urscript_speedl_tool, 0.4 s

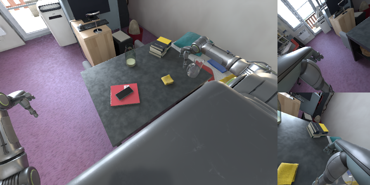R 354 642 747, 1 100 -1, 2 1 100, 110, tips 18 -8 148, 25 120 149, 5 119 149, -15 120 145, -33 118 125. L -609 610 322, 0 100 0, 58 0 -81, 114, tips 18 13 147, 25 -124 148, 5 -124 149, -15 -125 145, -33 -123 122. Camera 1593, 0 83 56, 100 0 0

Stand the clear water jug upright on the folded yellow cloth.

speedl(in_tool([-0.160, 0.021, -0.031, -0.01, 0.00, -0.55]), a=5) # right
rq_move(9) # right
set_thumb([0.000, 0.000, 0.000]) # right
set_index([0.000, 0.000, 0.000]) # right
set_middle([0.000, 0.000, 0.000]) # right
set_ring([0.000, 0.000, 0.000]) # right
set_little([0.000, 0.000, 0.000]) # right
speedl(in_tool([0.000, 0.000, 0.000, 0.00, 0.00, 0.00]), a=5) # left
rq_move(0) # left
set_thumb([0.000, 0.000, 0.000]) # left
set_index([0.000, 0.000, 0.000]) # left
set_middle([0.000, 0.000, 0.000]) # left
set_ring([0.000, 0.000, 0.000]) # left
set_little([0.000, 0.000, 0.000]) # left
